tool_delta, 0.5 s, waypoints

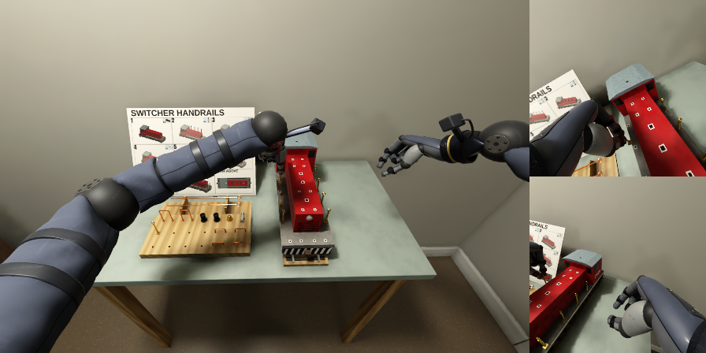R 309 360 452, -50 86 7, -2 -9 100, 4, tips 15 32 125, 16 60 125, 6 43 74, -10 40 66, -21 39 59. L 44 400 501, 17 98 5, 11 3 -99, 0, tips 15 -39 125, 17 -51 126, 7 -44 67, -10 -41 60, -21 -40 54. Base. Camera 1373, 0 65 76, 100 0 0

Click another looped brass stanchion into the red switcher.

R500500500t500500499i500500500m500500499r500500500l500500500 L496501522500500500500t502495498i500504499m500500500r500500500l500500500 B500500500
